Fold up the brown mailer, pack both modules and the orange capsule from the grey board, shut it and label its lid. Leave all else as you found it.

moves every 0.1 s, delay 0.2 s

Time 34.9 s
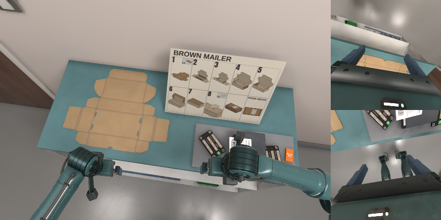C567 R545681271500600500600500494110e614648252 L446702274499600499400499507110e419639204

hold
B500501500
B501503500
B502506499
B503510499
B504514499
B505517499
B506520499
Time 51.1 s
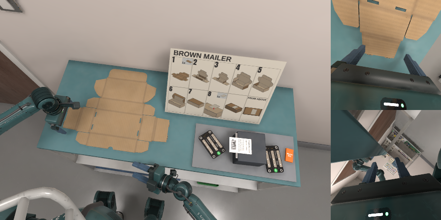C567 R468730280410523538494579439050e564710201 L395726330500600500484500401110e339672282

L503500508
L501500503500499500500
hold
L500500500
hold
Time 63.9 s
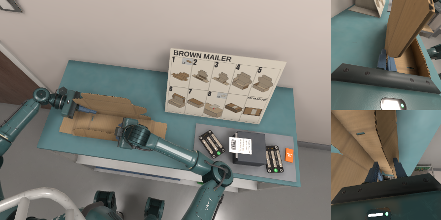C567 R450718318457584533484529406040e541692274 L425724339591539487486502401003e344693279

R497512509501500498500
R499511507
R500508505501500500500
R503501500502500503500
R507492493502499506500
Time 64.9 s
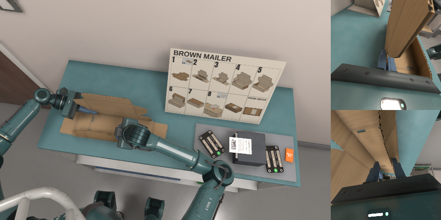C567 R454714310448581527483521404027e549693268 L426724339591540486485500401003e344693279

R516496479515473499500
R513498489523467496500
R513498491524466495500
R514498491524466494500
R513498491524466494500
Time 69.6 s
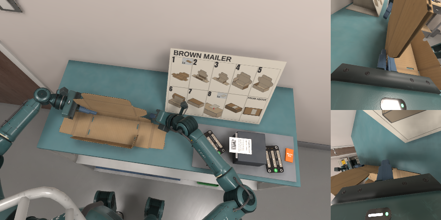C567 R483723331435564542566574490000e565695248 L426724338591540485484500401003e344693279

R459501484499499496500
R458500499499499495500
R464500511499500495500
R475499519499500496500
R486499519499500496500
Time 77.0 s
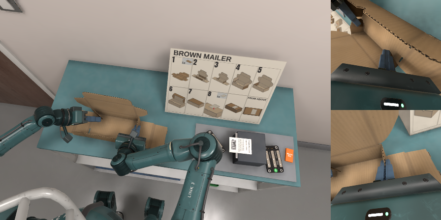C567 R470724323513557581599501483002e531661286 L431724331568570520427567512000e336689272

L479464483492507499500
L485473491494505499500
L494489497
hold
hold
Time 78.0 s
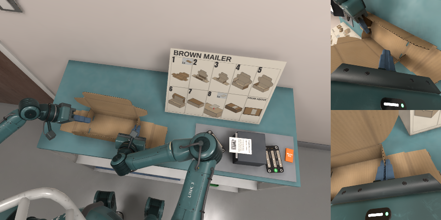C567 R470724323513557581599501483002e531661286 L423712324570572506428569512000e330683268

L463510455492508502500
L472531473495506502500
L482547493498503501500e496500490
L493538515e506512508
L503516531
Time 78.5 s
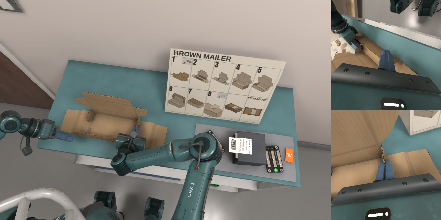C567 R470724323513557581599501483002e531661286 L406720304566574490427567513000e320675253

L513503539
L521500538
L532500527
L540500515500499500500
L540500501
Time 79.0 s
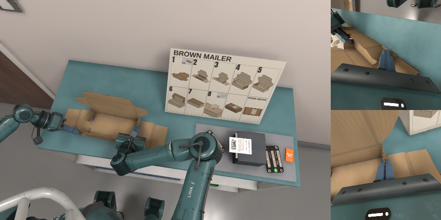C567 R470724323514557581598500482002e531661286 L410727320566574489427567513000e330686267

L535499491
L525500482
L515499481
L504494494502498500500
L497485511504496499500
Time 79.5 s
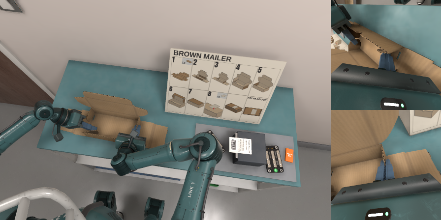C567 R470724323513557581599501483002e531661286 L428727317566574489427567512000e336689272

L489468523508493497500
L481456524509491496500e485479492
L466465519507494498500
L454486513502498500500
L452500509499501501500
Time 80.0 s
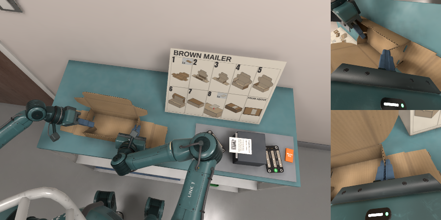C567 R470724323513557581599501484002e531661286 L422713324569572505428568512000e330682269

L458500508498502501500
L470500505
L481500503
L491501502
hold
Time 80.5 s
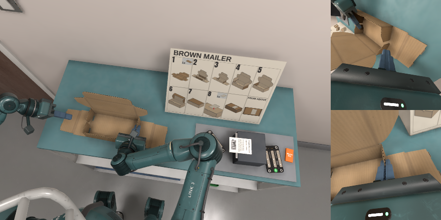C567 R470724323513557581599501483002e531661286 L402712328568573503427567512000e325678262

hold
hold
hold
L484500505500501501500
L468501510500501502500
R500501499500500503500 L459502513501501503500
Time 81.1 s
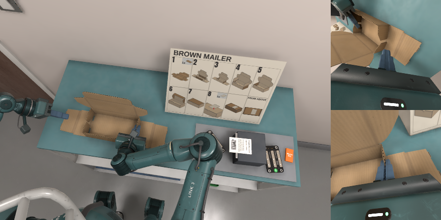C567 R470724323513557581599501483002e531661286 L399712329568574503427567513000e325678262

R501500499501500507500 L461506512
R502500499501500510500 L467517510500501502500
R502499499501500509500 L477529506
R501499499501500506500 L492534502499500499500
L505531500500500496500
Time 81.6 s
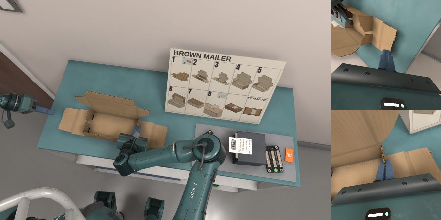C567 R471724323508557582598510483002e536662284 L381716334565576502425564514000e324678261

L522519496500500495500e502506501
L531505494499500496500
L525485495499500497500
L513472497499500497514
R499501500499500497500 L508471498500500498512
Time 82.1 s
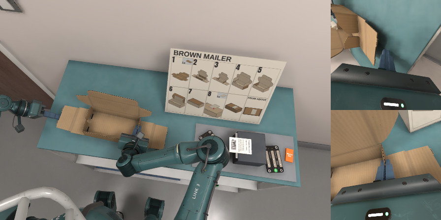C567 R471724323506557582598513484002e536662284 L389726332570572501429569514000e325681262

R498502500499500493500 L512478497500500499524
R498502501498500491500 L519485496
R498502501498500490500 L526489495500500500525
L532494493
L535499493500500500515
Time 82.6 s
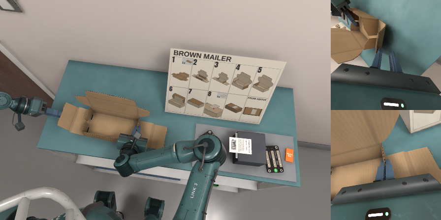C567 R470724323510557582599506484003e532661286 L396715331571570501430571513030e326679263

L536503493
L535505494
R501503500498500500500 L533506494500500501500
L530506494500500503500
L521508495502500511500
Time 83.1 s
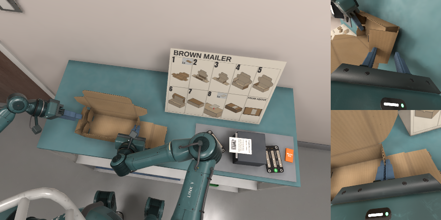C567 R470724323513556582599501484002e530661286 L414715327571570501430571513050e330683268

L510509498504500519497
L504509500505500523507
L501510500504500525490
L499512500505500527489e521491525
L497515502508499528488
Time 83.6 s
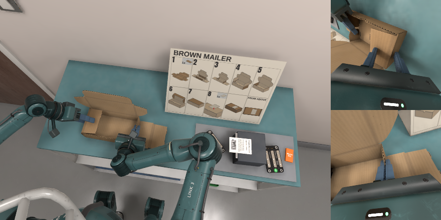C567 R470724323513556582599500484002e530661286 L421718326550586505414549516047e338682278

L498517506518497523500
L500517511528495515496
L499511514532496507500
L500505516531498503495
L499502517530499500500
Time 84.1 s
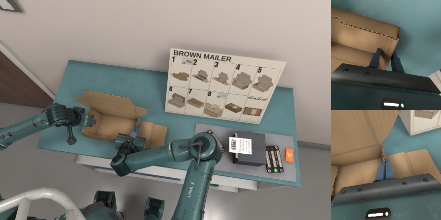C567 R470724323513556582599500484002e530661286 L421725329514593535402507518029e343682283

L499501515526499498490
L497501510516500498488
L495503507507499500490
L495505505502499501492
L496508504
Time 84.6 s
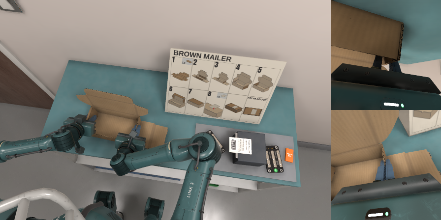C567 R470724324515556581598500482003e530661286 L421724334515571569402501520014e340686279

L497512503
L497517503
L497520503
L497520502e503504500
L497517502
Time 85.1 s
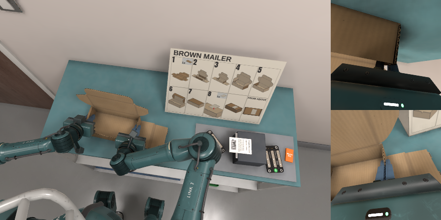C567 R470724324515556581598500482003e530661286 L420726335515569570402501520010e339687278

hold
L497516502
hold
hold
R499501498499498501515 L498509501
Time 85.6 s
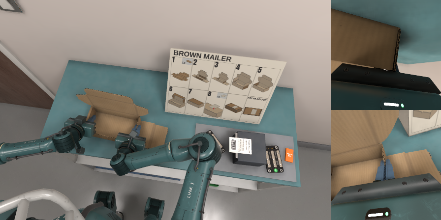C567 R470724324515556581598500482002e530661286 L420727335515570570402500520010e339687278

R499499497499498501528 L500503500
R499492490 L500501500
R498483481499498501486
R498470473493498507500
R500462472486498515500 L500501501500499500495
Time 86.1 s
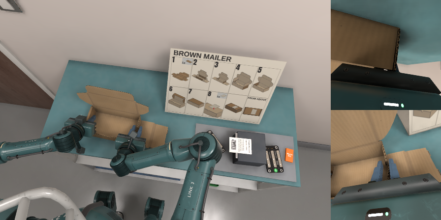C567 R470722321514557581599500483027e531660286 L420727334514571569402500519010e340687279

R510471484481496524500 L500501501500499500495
R519487496478494530500 L500501501501500500495
R525497503476491533500
R525499504477488533500 L500501500
R525501506480487530500
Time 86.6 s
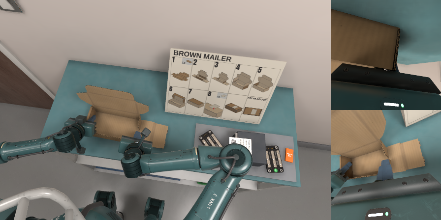C567 R475710312484578560594530486000e561655267 L420727335513571569402500519009e340687279

R524502507483488527500e526524459
R519502506488491521500
R513502503493493514500
R506500502497496506500
hold
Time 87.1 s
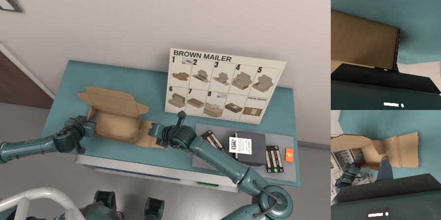C567 R486711315438574526574566488000e575663248 L420727334513571569402500519009e340687278

R500501500
R500501500500500500500
hold
hold
hold
R517501498499500499500
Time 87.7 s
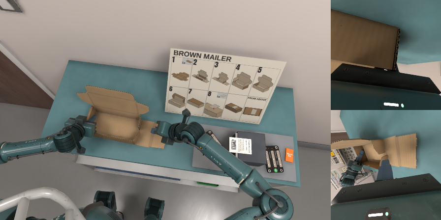C567 R487711315437573525573567488000e575664248 L420727334513571569402500519009e340687279

R534502495499500498500
R543503494499500497500 L499501501499500496500
R540506495499500497500 L499500501499500493500
R533517496 L498499501499500491500
R524529496 L498498501499500491500
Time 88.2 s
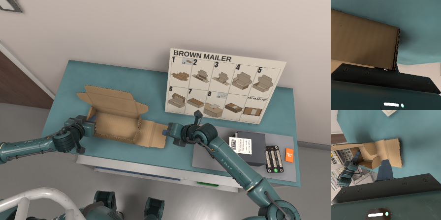C567 R502712313439576524575564487000e579664238 L420727335517571568402505519009e339686277

R509534498500500501500 L499498500499500494500
R495531501501500503500
R478519504501500505500 L500499500500500499500
R468505506501500505500e494503518
R474485505501500504500
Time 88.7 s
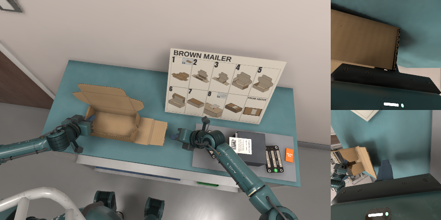C567 R503726313436573524572568488000e579669237 L420726335523570568403514518009e336686274

R486472503500500502514 L500500500500500501500
R492471501500500501512 L501500500501500504500
R488477502500500501523 L502502500502500507500
R481485504 L502503500502500509500
R474489505500500500530 L501503500501500509500
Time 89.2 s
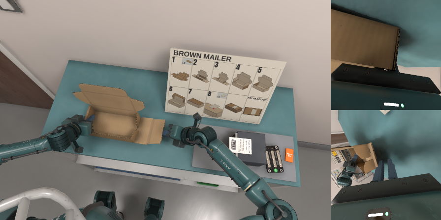C567 R495715315433570525570570488017e577666241 L420727335518570569402507518009e337687276

R468495506 L501502499501500506500
R464500507500500500520
R464504507
R465506506e484498527
R467506506500500499500
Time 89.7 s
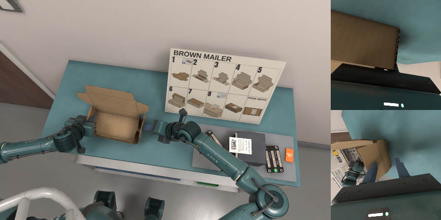C567 R479713317433571524570570488051e571666253 L420727335513571569402500519009e340687278

R470505506500500497500 L500501500
R478506504498500489500
R488508501496500481497
R496508501496500477500
R499510501496500475486 L501501500
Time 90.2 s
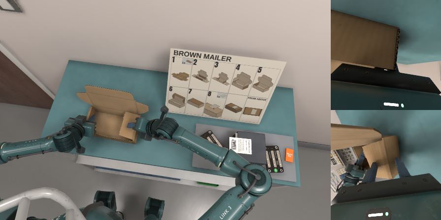C567 R467716319444580523579559486051e561661267 L420727335513571569402500519009e340687278

R502512500495500473500
R503514500496500471493e458477528
R504517504508503472500
R505517509521504475495
R507510513528503481500
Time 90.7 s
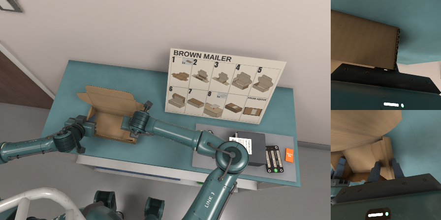C567 R467722320488597523597516484032e542650280 L420727335513571569402500518009e340688279

R506504516528502485495
R506500515527502489500
R506499513525501492490
R506500508516500496490
R506502504506501498490
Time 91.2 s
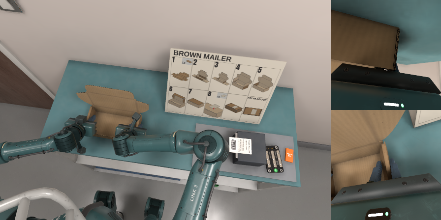C567 R470724326511573568599500484016e531648285 L420727335512571569401500516009e341688279

R505504502501501499500
R505506502
R503511502
R503514501
R502516500499501499497
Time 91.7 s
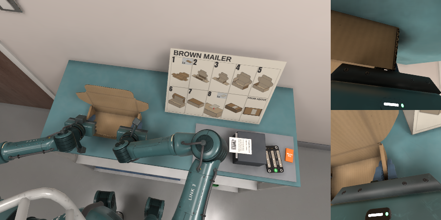C567 R471726327511571570599500484010e531649285 L420727335512571569401500517009e341688279

R502516500
R502517500
hold
hold
hold
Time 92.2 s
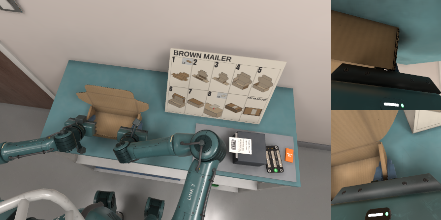C567 R471726327511570570599500485010e530650286 L420727335512571569401500517009e341688279

R502506501499501500512
R502495501
R502483499
R499471497
R495463497
